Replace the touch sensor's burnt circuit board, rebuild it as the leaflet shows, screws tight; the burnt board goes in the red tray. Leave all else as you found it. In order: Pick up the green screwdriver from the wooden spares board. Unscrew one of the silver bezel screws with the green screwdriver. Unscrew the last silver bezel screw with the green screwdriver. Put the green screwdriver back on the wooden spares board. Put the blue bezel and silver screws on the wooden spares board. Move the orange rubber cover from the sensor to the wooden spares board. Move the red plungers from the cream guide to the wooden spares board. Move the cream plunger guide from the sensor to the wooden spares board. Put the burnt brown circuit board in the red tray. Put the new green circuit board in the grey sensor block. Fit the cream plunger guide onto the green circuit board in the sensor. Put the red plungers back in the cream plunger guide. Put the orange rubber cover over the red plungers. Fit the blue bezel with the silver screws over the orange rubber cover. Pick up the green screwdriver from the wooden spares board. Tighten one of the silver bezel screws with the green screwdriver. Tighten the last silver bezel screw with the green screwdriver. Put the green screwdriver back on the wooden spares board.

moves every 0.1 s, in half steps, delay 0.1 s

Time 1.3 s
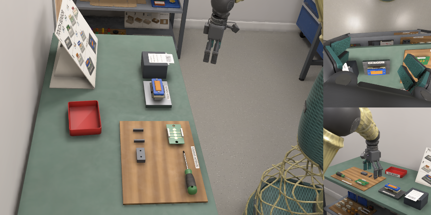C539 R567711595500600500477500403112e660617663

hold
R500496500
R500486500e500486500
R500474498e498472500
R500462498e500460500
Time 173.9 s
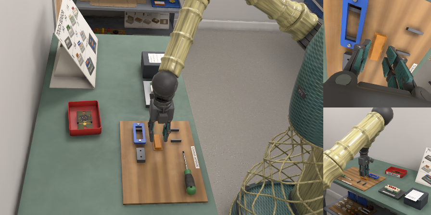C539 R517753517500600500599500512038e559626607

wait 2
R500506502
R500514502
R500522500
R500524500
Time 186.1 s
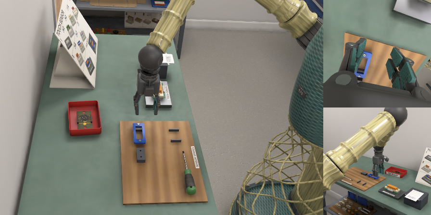C539 R503747539501600501599499511058e558627622

R481518423
R489518455
R495516484
R498510498
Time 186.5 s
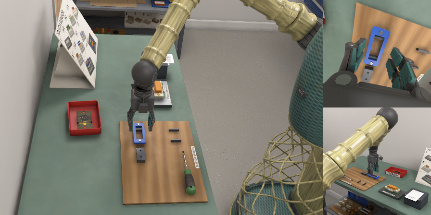C539 R500751525501600501599499511058e556632612

hold
hold
hold
hold
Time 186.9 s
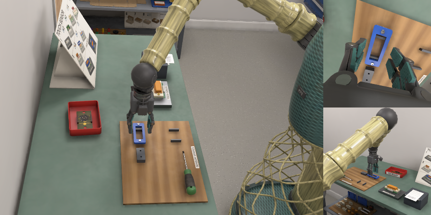C539 R500752525500600500599500511058e556632612

R500506502
R500516502
R500524500
R500526500
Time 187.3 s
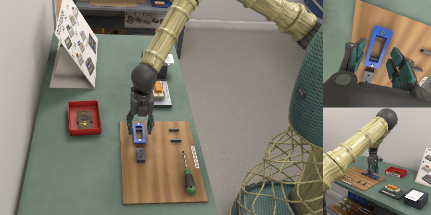C539 R500755525500600500599500511058e555633611

R500520500
R500512500
R500506500
R500502500500502500476
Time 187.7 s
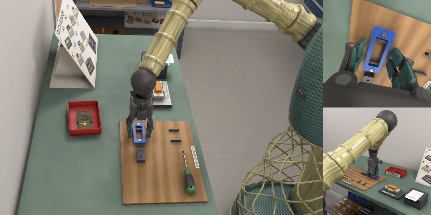C539 R500758525500600500599500511058e554635610

Re498504506
hold
hold
R502498500
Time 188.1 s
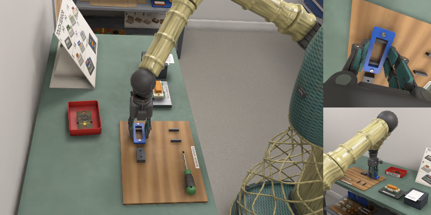C539 R500758525500600500599500511043e554635611

R502488498
R502476502
R505458518
R511446541
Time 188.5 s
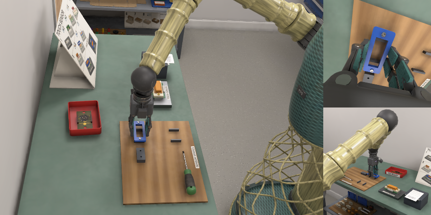C539 R500755526500600500599500511043e555634611

R519456573
R527474600500498500500e526468594
R528486614
R530488618
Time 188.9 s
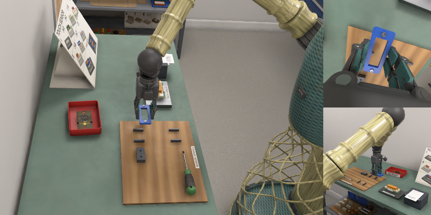C539 R505747547499600500599501511043e561624632

R532488618e537478603
R532488620e541484605
R532490622e545488603
R530492618
